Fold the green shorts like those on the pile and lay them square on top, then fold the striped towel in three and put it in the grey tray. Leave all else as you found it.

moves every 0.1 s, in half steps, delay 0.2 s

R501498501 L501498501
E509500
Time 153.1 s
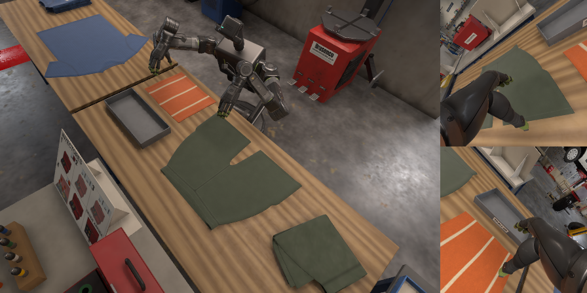C554 R434720540499600501441500419096t515488623i521606624m504606625r487607622l472604602e422724613 L520733482499600500560500580096t515512623i521394624m504394625r487393622l472396602e591738487

E533500
E567500
E601500
E626500
E637500
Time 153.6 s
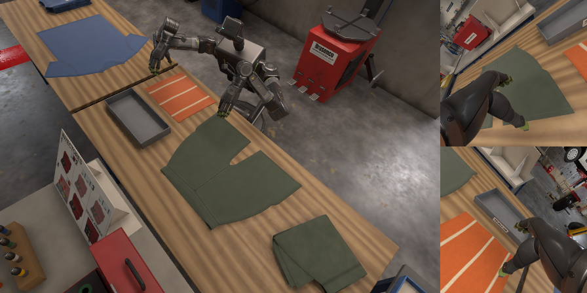C554 R434720540499600501441501419096t515488623i521606624m504606625r487607622l472604602e422724612 L520733482499600500560500580096t515512623i521394624m504394625r487393622l472396602e591738487

E632500
E612500
E579500
hold
hold
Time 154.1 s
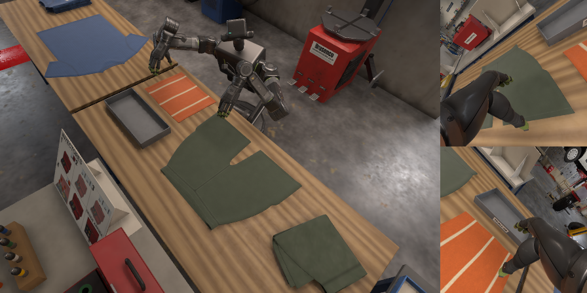C554 R434720540499600501441501419096t515488623i521606624m504606625r487607622l472604602e422724612 L520733482499600500560500580096t515512623i521394624m504394625r487393622l472396602e591738487

hold
hold
hold
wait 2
R501492504 L501492504
R503478507e504478511 L503478505e499486506
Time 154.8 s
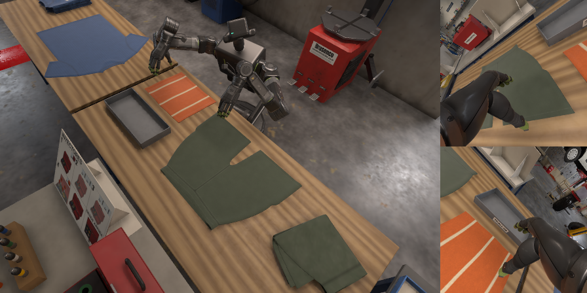C554 R434720540499600501441501419096t515488623i521606624m504606625r487607622l472604602e422724612 L520733482499600500560500580096t515512623i521394624m504394625r487393622l472396602e591738487

R505462507498500502500e507456519 L503462507498500502500e500472512
R505448507e512442524 L505450507e501460516
R503446505e513440520 L503446507e497460518
R502440502e518434517 L500440502e495452519
R502444500e516436517 L500444500e499452520
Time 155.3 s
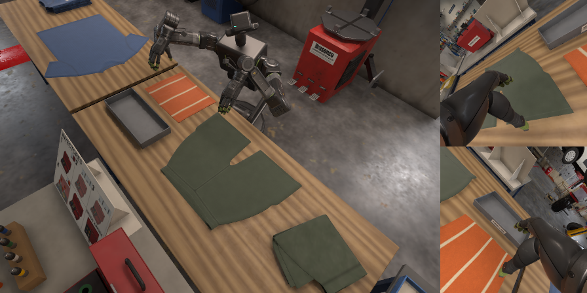C554 R435710541498600500441499419096t515488623i521606624m504606625r487607622l472604602e425713617 L521724483499600499560501580096t515512623i521394624m504394625r487393622l472396602e591730490

R502454500e514444516 L502454500e503456519
R500458500e512448516 L500456502e503460517
R500458502e512452514 L500458500e501460516
R500458502e512452512 L500458500e501460516
R500458500e512450512 L500458500e503460517
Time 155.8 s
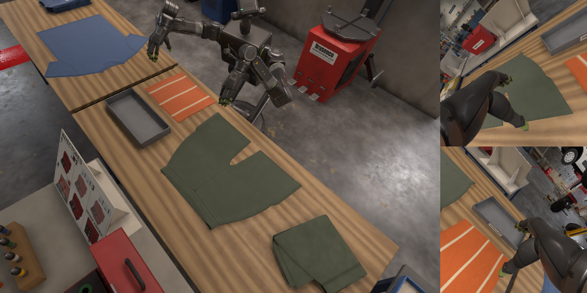C554 R435698541499600501441500419096t515488623i521606624m504606625r487607622l472604602e429697621 L521711483499600500561501580096t515512623i521394624m504394625r487393622l472396602e591718495

R500454500e513448510 L500454502e499458516
R500458500e513450510 L500458502e499462516
R500460500e513450510 L500460500e497464516
R498460498e513450510 L500460498e497464516
R500466498500500500500e511452510 L500464498500500500500e497466516
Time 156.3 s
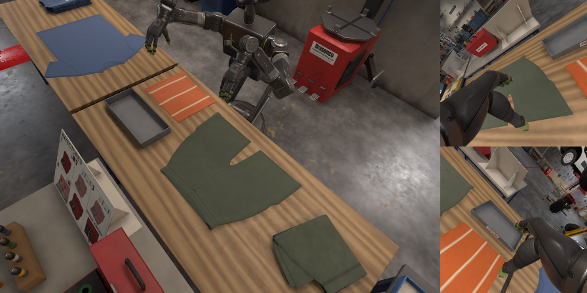C554 R434687541498600501441500419096t515488623i521606624m504606625r487607622l472604602e432684624 L520700483499600500561501580096t515512623i521394624m504394625r487393622l472396602e591707499

R500478498e507464507 L500478500e496478512
R498492500500500498500e503484505 L500494500e493496507
R498500500
R500498500500500500500 L500496500500500500500
hold
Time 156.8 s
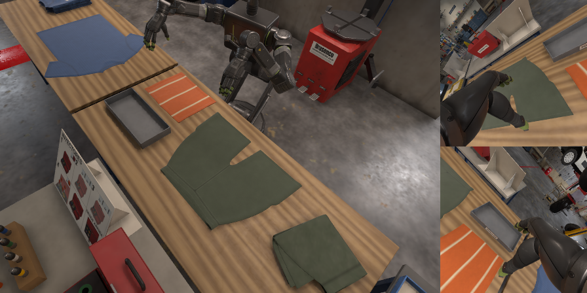C554 R434683540500600501441501419096t515488623i521606624m504606625r487607622l472604602e433677626 L520696482499600500561501580096t515512623i521394624m504394625r487393622l472396602e591703502

hold
hold
L502496502 B500502500
B501507499
B501512498
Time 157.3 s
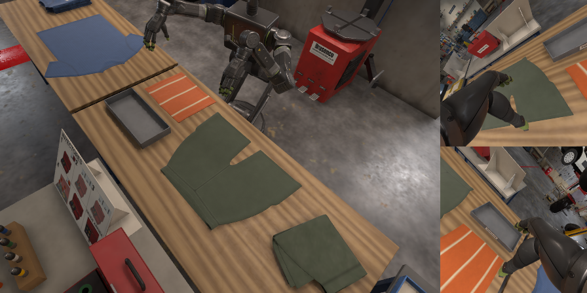C554 R434683540499600501441500419096t515488623i521606624m504606625r487607622l472604602e434677625 L520696482499600500561500580096t515512623i521394624m504394625r487393622l472396602e591703501

B502518497
B503523497
B503529496
B504533495
B504538494
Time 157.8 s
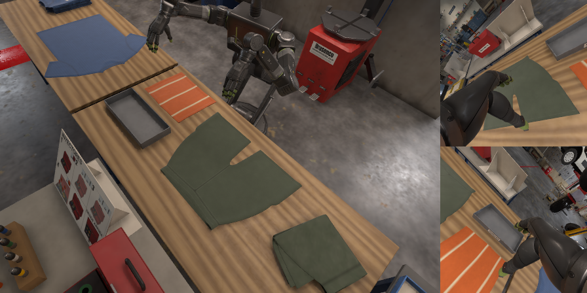C554 R440683534499600501440500420096t515488623i521606624m504606625r487607622l472604602e441676620 L526696476499600500561500579096t515512623i521394624m504394625r487393622l472396602e597703494

B505542494
B505547493
B506551492
B506556492
B507559492
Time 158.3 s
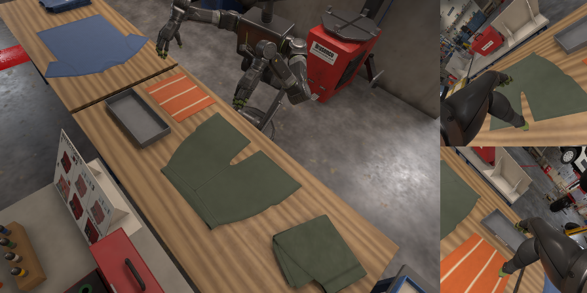C554 R455683522499600501438500421096t515488623i521606624m504606625r487607622l472604602e457677607 L538696461499600500563500577096t515512623i521394624m504394625r487393622l472396602e610703478

B507562491
B508564490
B508567490
B508570490
B508571490
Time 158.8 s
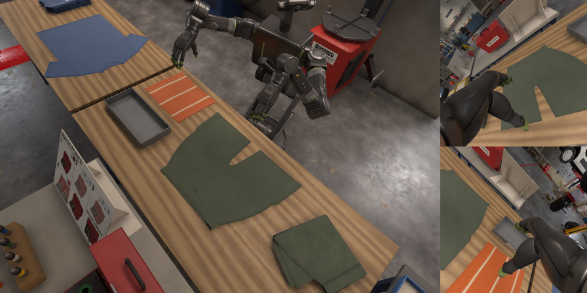C554 R475683503499600501436500424096t515488623i521606624m504606625r487607622l472604602e481677588 L557696439499600500566500575096t515512623i521394624m504394625r487393622l472396602e629703453

B509573489
B509574489
B509574489
B509574489
B509575488
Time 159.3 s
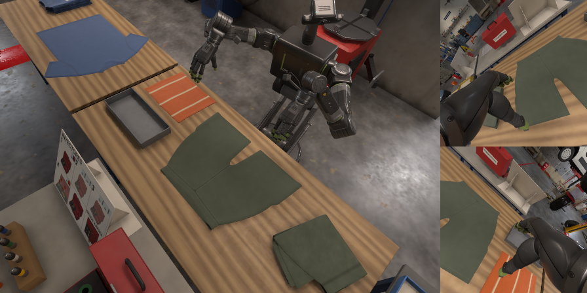C554 R498683479499600501433500426096t515488623i521606624m504606625r487607622l472604602e507677564 L578696413499600500569500573096t515512623i521394624m504394625r487393622l472396602e650703424

B508574489
B508572490
B509572490
B508568490
B508567490
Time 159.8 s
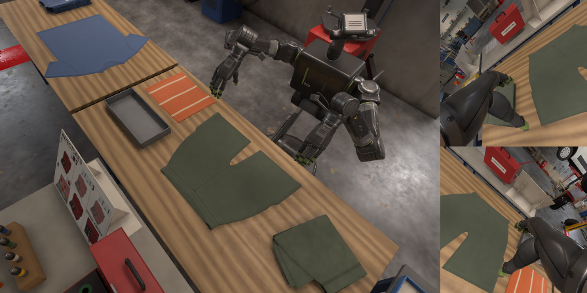C554 R521683455499600501430500429096t515488623i521606624m504606625r487607622l472604602e532676540 L597696385499600500572501570096t515512623i521394624m504394625r487393622l472396602e670703394

B508566490
B507562490
B506558491
B506556492
B506552493
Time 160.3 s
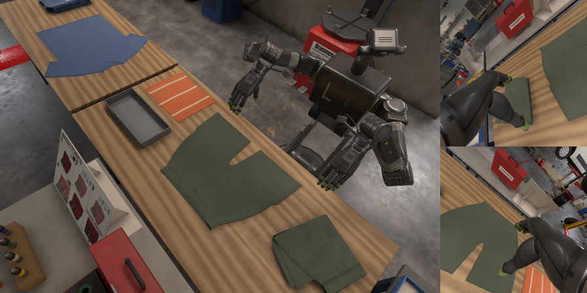C554 R539683433499600502427501431096t515488623i521606624m504606625r487607622l472604602e554676518 L613696361499600500574500567096t515512623i521394624m504394625r487393622l472396602e686703367

B506547493
B505543493
B505539494
B504534495
B503529496
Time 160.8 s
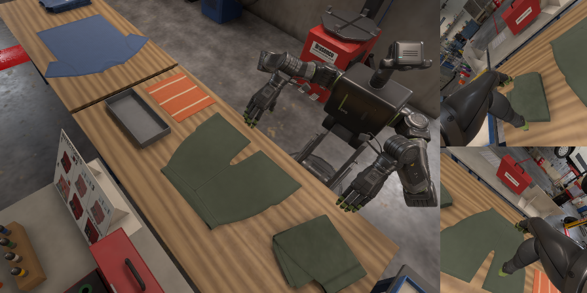C554 R552683417499600502426500433096t515488623i521606624m504606625r487607622l472604602e569677501 L624696343499600500576500565096t515512623i521394624m504394625r487393622l472396602e697703347

B502523497
B502518497
B502512498
B501507499
hold
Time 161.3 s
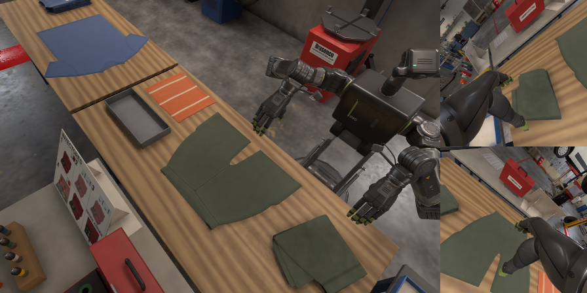C554 R558683409499600502425500434096t515488623i521606624m504606625r487607622l472604602e576676493 L629696334499600500576500564096t515512623i521394624m504394625r487393622l472396602e702703338

hold
hold
hold
hold
E499500
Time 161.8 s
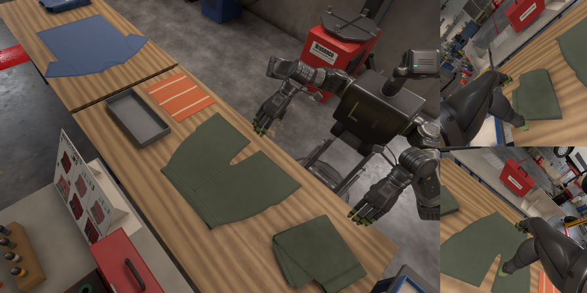C554 R558683409499600501425500434096t515488623i521606624m504606625r487607622l472604602e576676493 L629696334499600500576500565096t515512623i521394624m504394625r487393622l472396602e702703337

E486503
E458510
E425519
E398526
E389529
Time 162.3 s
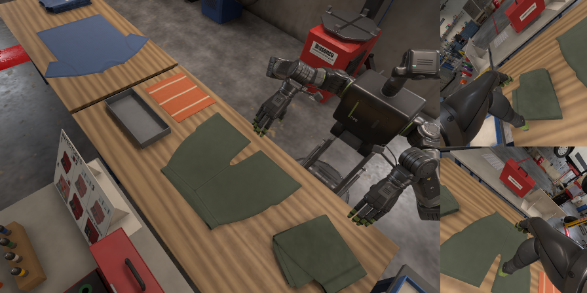C554 R558683409499600501425500434096t515488623i521606624m504606625r487607622l472604602e576676493 L629696334499600500576500565096t515512623i521394624m504394625r487393622l472396602e702703337

E400526
E431518
hold
hold
hold
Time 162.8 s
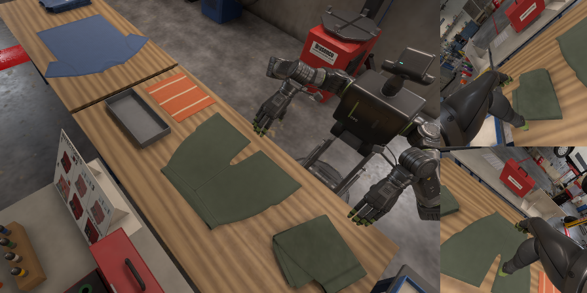C554 R558683409499600501425500434096t515488623i521606624m504606625r487607622l472604602e576676493 L629696334499600500576500565096t515512623i521394624m504394625r487393622l472396602e702703337

hold
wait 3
B500497503
B500490509
B501481518
B502472527
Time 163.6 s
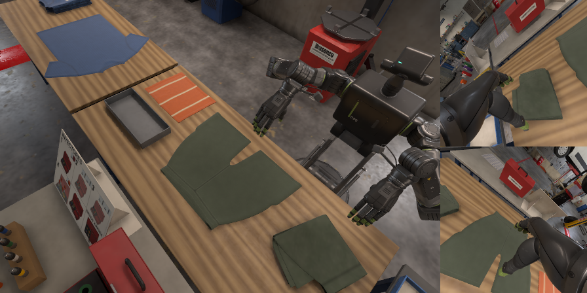C554 R558683409499600502425500434096t515488623i521606624m504606625r487607622l472604602e575676493 L630696334499600500576500565096t515512623i521394624m504394625r487393622l472396602e703703339

B503463535
B503455542
B504448549
B504443554
B505437559
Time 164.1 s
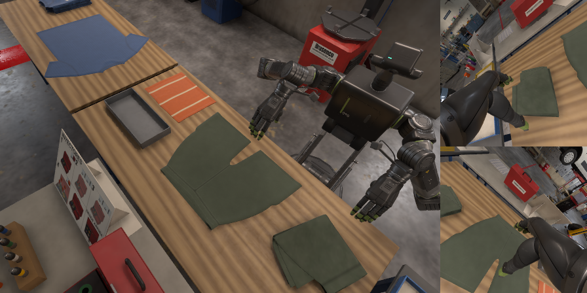C554 R552683405499600501433500425096t515488623i521606624m504606625r487607622l472604602e557677490 L632696339499600500568500573096t515512623i521394624m504394625r487393622l472396602e704703354

B506434562
B507431565
B507431565
B506431565
B506433564
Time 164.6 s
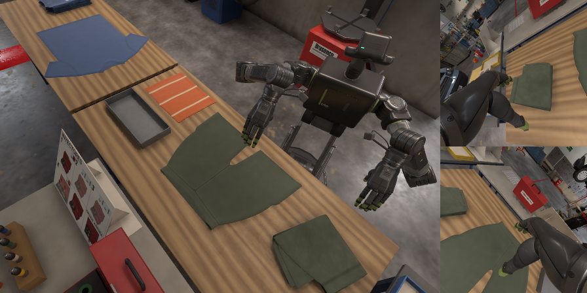C554 R543683396499600501451500413096t515488623i521606624m504606625r487607622l472604602e529676480 L636696350499600500550501586096t515512623i521394624m504394625r487393622l472396602e703703380

B506436561
B506441557
B505445553
B504451546
B503458539
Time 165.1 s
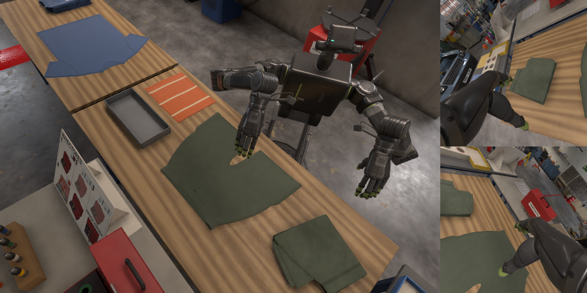C554 R536683386499600501472500404096t515488623i521606624m504606625r487607622l472604602e505676464 L637696361499600500530501595096t515512623i521394624m504394625r487393622l472396602e696703404

B502467531
B501475524
B500484516
hold
hold
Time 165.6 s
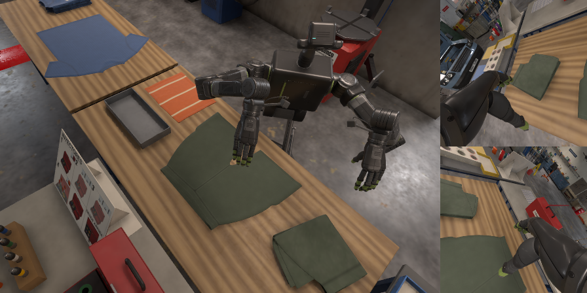C554 R533683379499600501484500401096t515488623i521606624m504606625r487607622l472604602e495676455 L636696367499600500518500598096t515512623i521394624m504394625r487393622l472396602e691703416

hold
hold
hold
hold
hold
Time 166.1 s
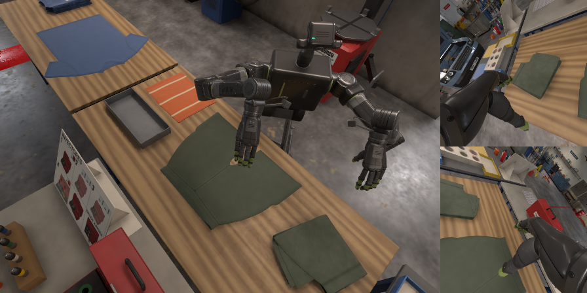C554 R534683379498600501484500401096t515488623i521606624m504606625r487607622l472604602e494676455 L637696367499600500518500598096t515512623i521394624m504394625r487393622l472396602e691703416

hold
hold
E491502
E467505
E437510
E414514
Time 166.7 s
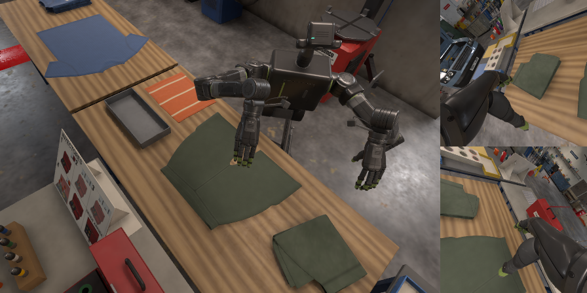C554 R534683379499600501484500401096t515488623i521606624m504606625r487607622l472604602e494676455 L637696367499600500518500598096t515512623i521394624m504394625r487393622l472396602e691703416

E411514
E432511
hold
hold
hold
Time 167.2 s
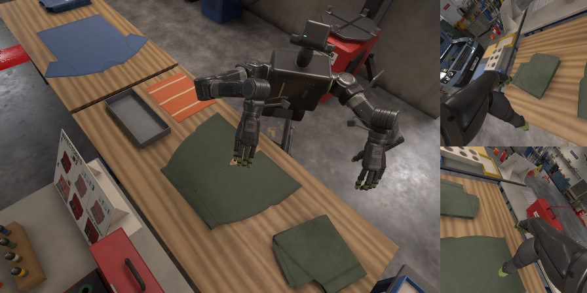C554 R534683379499600501484500401096t515488623i521606624m504606625r487607622l472604602e494676455 L637696367499600500518500598096t515512623i521394624m504394625r487393622l472396602e691703416

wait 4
R501498502
R504498500499500498500
R509500496498498495500
R516502493496496491500
R523504488496496486500
